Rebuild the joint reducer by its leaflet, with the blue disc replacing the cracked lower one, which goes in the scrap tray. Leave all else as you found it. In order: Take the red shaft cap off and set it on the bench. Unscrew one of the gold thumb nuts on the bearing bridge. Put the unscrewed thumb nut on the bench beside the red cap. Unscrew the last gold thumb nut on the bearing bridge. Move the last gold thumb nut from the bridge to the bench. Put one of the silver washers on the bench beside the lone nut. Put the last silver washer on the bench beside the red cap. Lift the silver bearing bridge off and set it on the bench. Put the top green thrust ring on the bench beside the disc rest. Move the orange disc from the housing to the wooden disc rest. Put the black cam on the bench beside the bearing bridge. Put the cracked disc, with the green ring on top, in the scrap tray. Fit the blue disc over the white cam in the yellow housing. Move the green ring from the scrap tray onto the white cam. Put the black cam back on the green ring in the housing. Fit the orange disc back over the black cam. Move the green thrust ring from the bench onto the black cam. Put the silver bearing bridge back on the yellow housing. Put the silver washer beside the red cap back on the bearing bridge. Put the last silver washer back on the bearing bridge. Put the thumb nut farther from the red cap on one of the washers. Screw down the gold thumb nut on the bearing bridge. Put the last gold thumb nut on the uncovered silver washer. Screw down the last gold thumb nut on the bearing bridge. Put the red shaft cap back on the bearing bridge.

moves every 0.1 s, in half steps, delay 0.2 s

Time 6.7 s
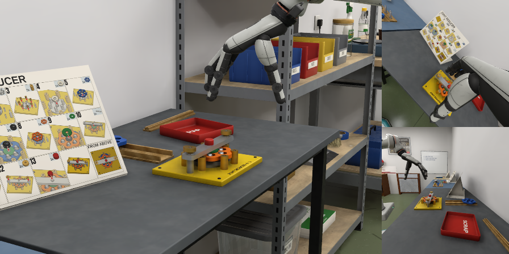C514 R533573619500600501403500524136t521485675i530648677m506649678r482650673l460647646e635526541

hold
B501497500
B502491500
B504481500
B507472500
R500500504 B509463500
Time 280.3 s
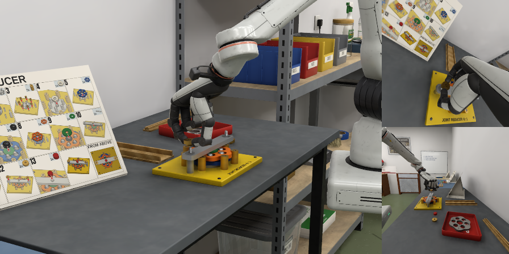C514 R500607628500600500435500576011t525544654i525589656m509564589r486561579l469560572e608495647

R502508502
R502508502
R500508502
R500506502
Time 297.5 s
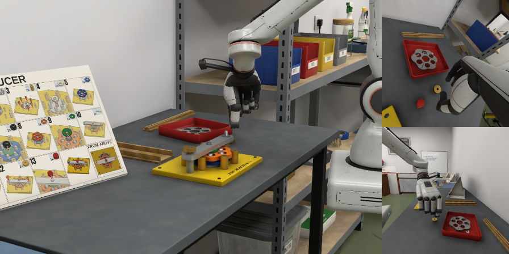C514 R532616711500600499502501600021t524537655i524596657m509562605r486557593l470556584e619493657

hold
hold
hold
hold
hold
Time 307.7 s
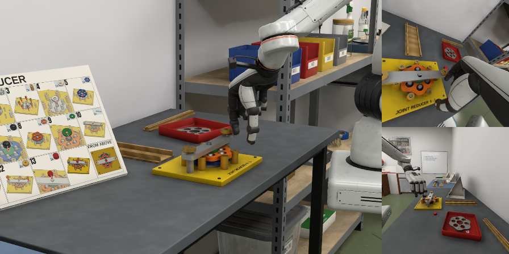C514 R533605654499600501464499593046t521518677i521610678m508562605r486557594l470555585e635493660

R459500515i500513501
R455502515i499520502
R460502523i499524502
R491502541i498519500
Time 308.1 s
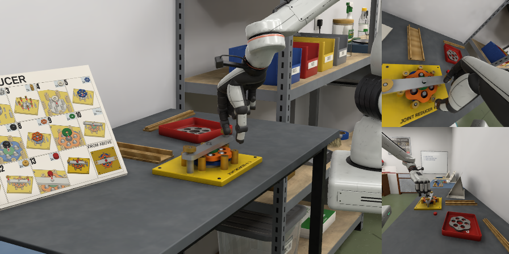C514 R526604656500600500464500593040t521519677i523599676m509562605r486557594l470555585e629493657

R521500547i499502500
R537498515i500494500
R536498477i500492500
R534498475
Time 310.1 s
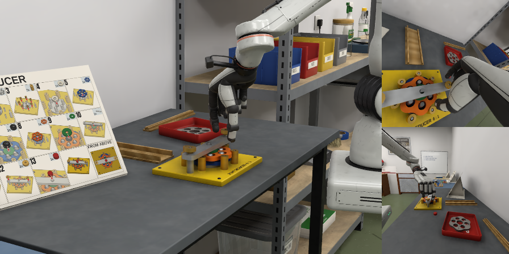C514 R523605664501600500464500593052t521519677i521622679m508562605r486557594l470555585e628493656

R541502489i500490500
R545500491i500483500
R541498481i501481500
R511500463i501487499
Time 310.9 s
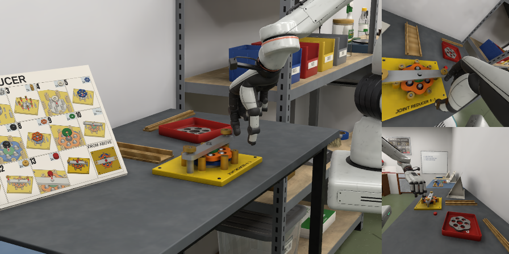C514 R534605654499600501464499593046t521519677i521609678m508562605r486557594l470555585e635493660

R459500515i500513501
R453502513i499521502
R458502523i498524502
R489502541i498518501
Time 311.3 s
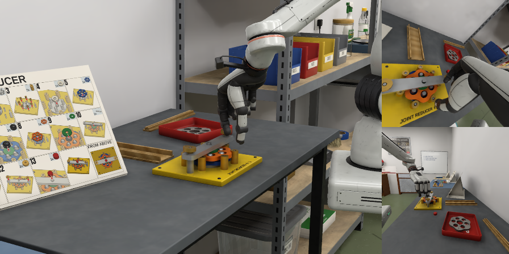C514 R526605656500600500464500593040t521519677i523598676m509562605r486557594l470555585e629493657

R521498545i500501500
R537498513i500494500
R538498477i500493500
R536500475
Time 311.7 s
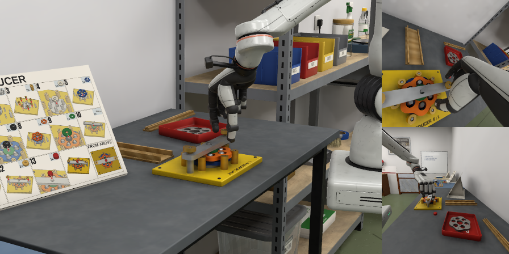C514 R523605664501600500464500593052t521519677i521622678m508562605r486557594l470555585e628493656

R541502491i500490500
R545500491i501483500
R543500485i502482500
R527500488i502487500
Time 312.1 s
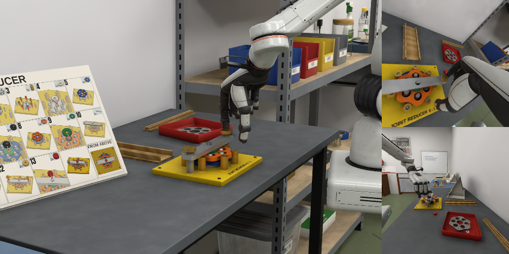C514 R531605661499600501464499593054t521518677i520627678m508562605r486557594l470555585e635493659

Ri500500499
Ri499505500
hold
Ri500503501
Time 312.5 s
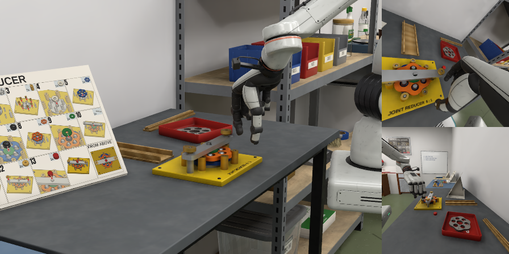C514 R537606659499600501464499593045t521519677i522609678m508562605r486557594l470555585e640494661

hold
hold
hold
R486498475
R471496456
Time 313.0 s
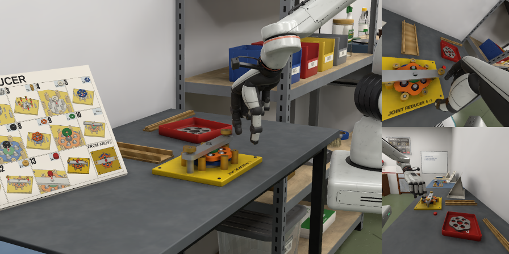C514 R537605659500600500464500593048t521519677i521614678m508562605r486557594l470555585e640494661

R465498483
R466500525
R464500529
R459502515i500511501
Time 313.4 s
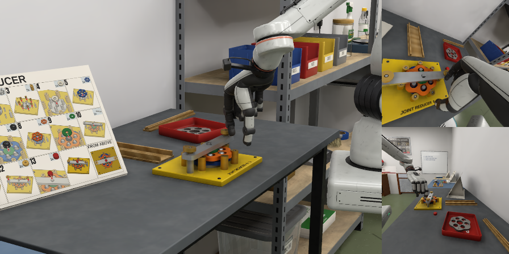C514 R531605654500600501465499594045t521519677i521609678m508562605r486557594l470555585e633493659

R455502513i499518501
R460502523i498522501
R489502541i498516500
R521500547i500501500
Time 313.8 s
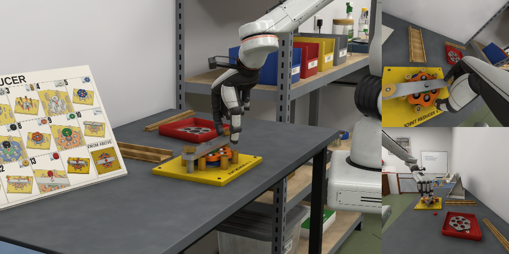C514 R522605657500600500464500593047t521519677i522612678m508562605r486557594l470555585e627493656

R537498515i500495500
R539498479i500494500
R536498475
R541500489i500489500
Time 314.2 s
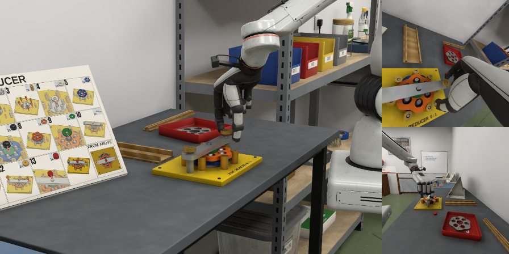C514 R526605662500600500464500593051t521519677i521620678m508562605r486557594l470555585e630493657

R545500491i501482500
R541500481i502480500
R513500463i502485500
R481500457i500499500
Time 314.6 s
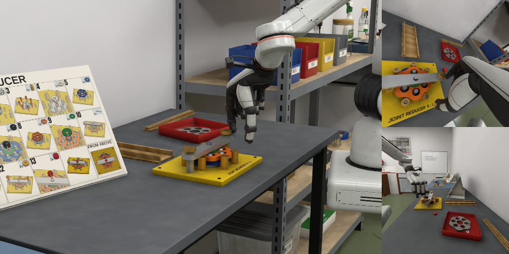C514 R534605659499600500465499594049t521519677i521615678m508562605r486557594l470555585e637493660

R465500489i500505501
R464500525i500506500
R466500527i500504500
R461500513i499512501
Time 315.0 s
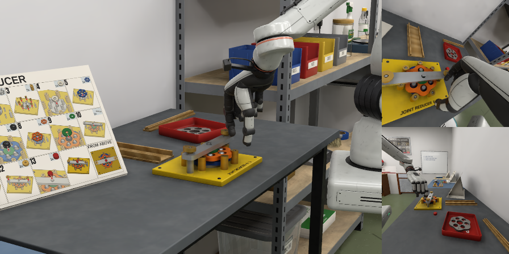C514 R531605655500600501465499594045t521519677i522608678m508562605r486557594l470555585e633493659

R455502513i499519502
R458502525i499522501
R489502541i499516500
R521498545i500501500
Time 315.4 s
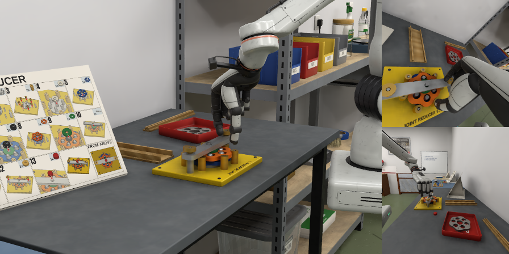C514 R522605657500600500464500593047t521519677i522613679m508562605r486557594l470555585e627493656

R537498513i500494500
R539498479
R536498475
R541500489i499489500
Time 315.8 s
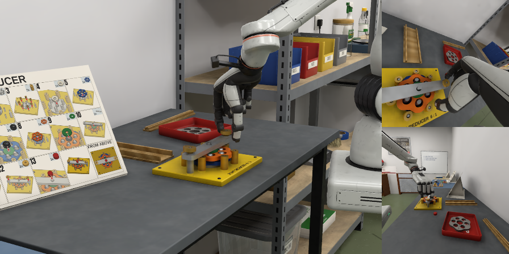C514 R526605662500600500464500593051t521519677i522620678m508562605r486557594l470555585e630493657

R545500491i500482501
R541498481i501480500
R513500463i502485500
R483500457i500499500
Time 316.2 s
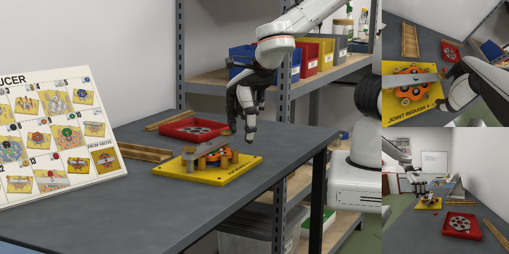C514 R534605659499600500465499594049t521519677i521615678m508562605r486557594l470555585e637493660

R465500487i500505500
R464500525i500506500
R464500527i500504500
R461500513i500512501
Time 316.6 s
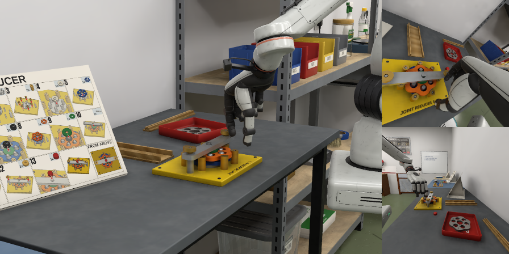C514 R531605655500600501465499593045t521519677i521608678m508562605r486557594l470555585e633493659

R455502513i499518502
R458502523i499522502
R489502541i498518500
R521498545i500502500
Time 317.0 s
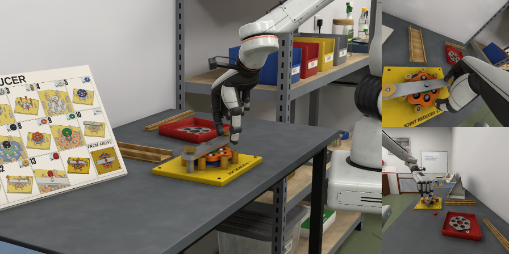C514 R522605657500600500464500593047t521519677i522612679m508562605r486557594l470555585e627493656

R537498513i500495500
R538498477i500493500
R536498475
R541500491i499489500
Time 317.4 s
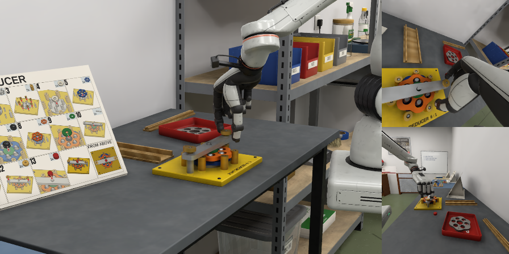C514 R526605662500600500464500593051t521519677i521620678m508562605r486557594l470555585e630493657

R549500490i499482500
R547500481i500478500
R513498463i502483499
R481500457i500499500
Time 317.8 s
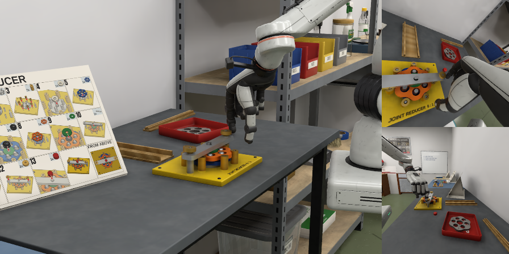C514 R535605659499600500464499593049t521519677i521616678m508562605r486557594l470555585e637493660

R465502487i500505501
R464500523i500507501
R464498529
R461500513i500512501
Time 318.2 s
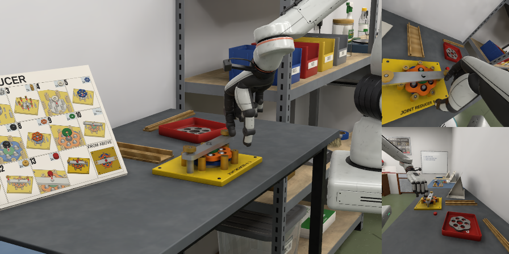C514 R531606655500600501465499594045t521519677i521608678m508562605r486557594l470555585e633493659

R472502504i500518501
Ri500523501
Ri499525501
Ri498525500
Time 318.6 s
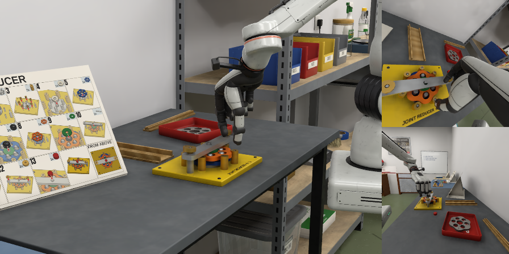C514 R525605656500600500465500594042t521519677i523601677m509562605r486557594l470555585e628493656

R497500510500500500500t500501499i498515496
R481500517t501507491i499504485
R466496523t501512482i500498481
R475480516t501508483i502490486
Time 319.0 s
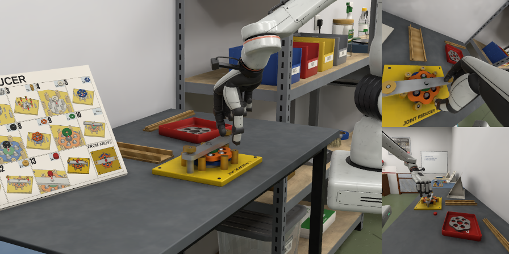C514 R524605656500600500464500593042t521520676i523604673m509562605r486557594l470555585e628493656

R493462511i502489494
R502464530500496502500t501506494i500497499
R506480558500494500500t501506498
R506492584500492500500t500502500i500498499m500500499r500500499l500500499
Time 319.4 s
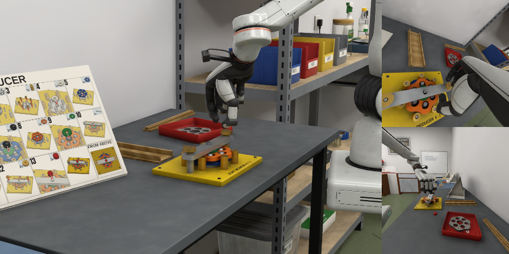C514 R520600660500600500464500593027t523531657i524595656m508562605r486557594l470555585e626493656

R505496602500490502500t500498499i501497500m501500500r499500500l500500501
R508502606502490502500t500500499i500497500m500500501l500500501
R507508600502490502500t501505499m500500501
R508528586502492502500t500506499i500497499m500500499r500500499l500500499
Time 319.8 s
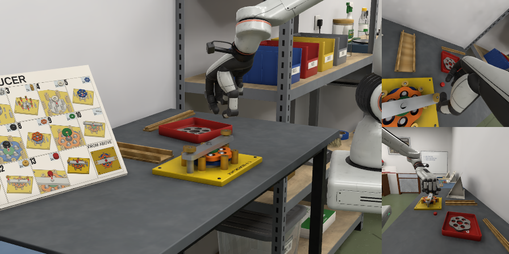C514 R521599679501600499457502590023t523534655i524594656m509562605r486557594l470555585e633493656

R507548566504494502500t501509497i501493497m500500496r501500496l501500496
R505558538t500499500i500499500m500501500r501500500l501500500
R503558514t500502500i500498500m500500499r500500499l501500499
R502552502t500498502i499504502m500500503r500500502l500500502
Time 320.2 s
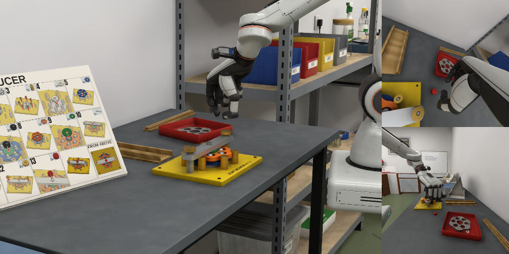C514 R522606696501600499452502588012t524542653i525589655m509561603r486557591l470555583e633493654

R500544498t500500501
R500526498t500499500
R502508500
hold
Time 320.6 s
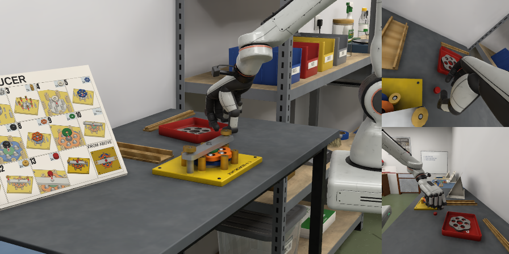C514 R522617696501600500452500588016t524540655i524593657m509561606r486557594l470555585e626493655

hold
hold
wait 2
R500506500500494500500
R498514498498488500500
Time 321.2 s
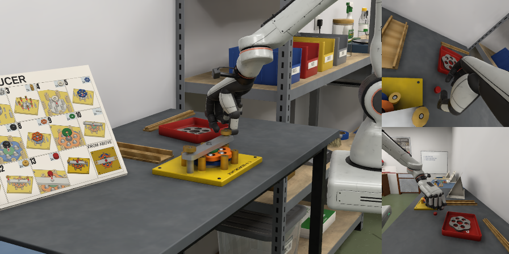C514 R522617696500600500452500588016t524540654i524593657m509562606r486557594l470555585e625493656

R498518496498484500500
R498518496500482500500
R500524496500484502500
R500530498500488502500
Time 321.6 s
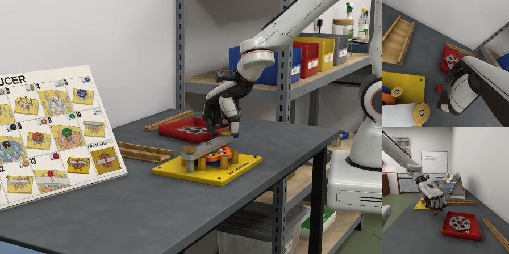C514 R522620696501600500444501583016t524540654i524593657m509562606r486557594l470555585e624493656

R500528498500492500500
R500522498
R502512500
hold
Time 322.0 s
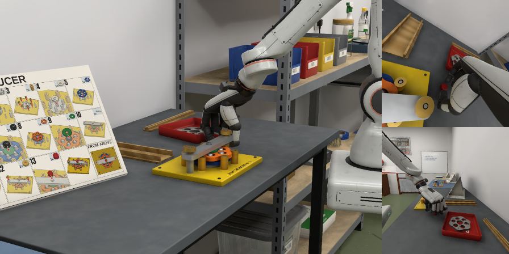C514 R521626695501600500437501578016t524540654i524593657m509562606r486557594l470555585e621493656

hold
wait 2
Rt500504500i500497500
Rt501506500i501495500
Ri501495500
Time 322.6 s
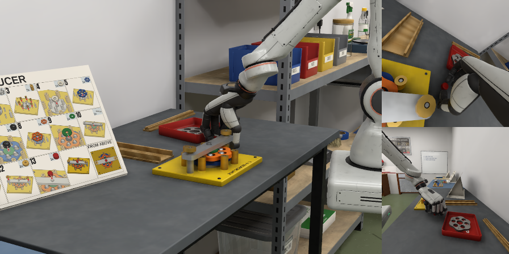C514 R522628695501600500438501578016t524540654i524593657m509562606r486557594l470555585e620493657

Rt500502500i501494500
Rt500501500i501495500
Rt500501499i500496498m500500499l500500499
Rt501511494i502488493m500500496r500501497l500501497
